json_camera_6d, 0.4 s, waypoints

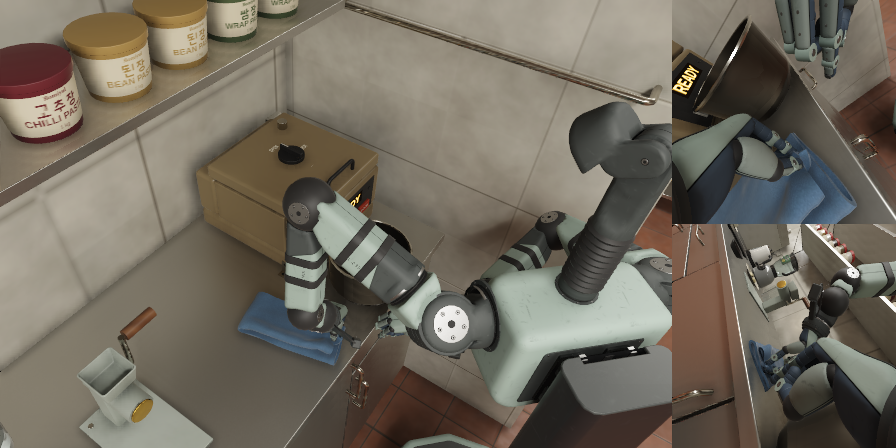R 106 255 1212, -57 44 70, -82 -21 -53, 0, tips 18 37 68, 14 40 105, 5 37 63, -8 34 56. L -1 258 1240, -7 74 67, -34 61 -72, 0, tips 14 -29 105, 16 -44 106, 5 -38 53, -8 -36 47. Camera 1086, 5 -71 -71
{"right": {"position": [0.106, 0.255, 1.212], "rotation": [0.083, 0.873, -0.480, -0.820, -0.214, -0.531], "gripper": 0.000, "thumb": [0.018, 0.037, 0.068], "index": [0.014, 0.040, 0.105], "middle": [0.005, 0.037, 0.063], "ring": [-0.008, 0.034, 0.056]}, "left": {"position": [-0.001, 0.258, 1.240], "rotation": [0.939, 0.274, -0.207, -0.336, 0.612, -0.716], "gripper": 0.000, "thumb": [0.014, -0.029, 0.105], "index": [0.016, -0.044, 0.106], "middle": [0.005, -0.038, 0.053], "ring": [-0.008, -0.036, 0.047]}}

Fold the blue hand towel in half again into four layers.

{"right": {"position": [0.106, 0.255, 1.212], "rotation": [0.083, 0.873, -0.480, -0.820, -0.214, -0.531], "gripper": 0.000, "thumb": [0.018, 0.038, 0.068], "index": [0.014, 0.039, 0.104], "middle": [0.005, 0.037, 0.063], "ring": [-0.008, 0.034, 0.056]}, "left": {"position": [0.000, 0.237, 1.232], "rotation": [0.925, 0.294, -0.241, -0.380, 0.685, -0.622], "gripper": 0.000, "thumb": [0.014, -0.047, 0.098], "index": [0.017, -0.026, 0.098], "middle": [0.005, -0.038, 0.053], "ring": [-0.008, -0.036, 0.047]}}
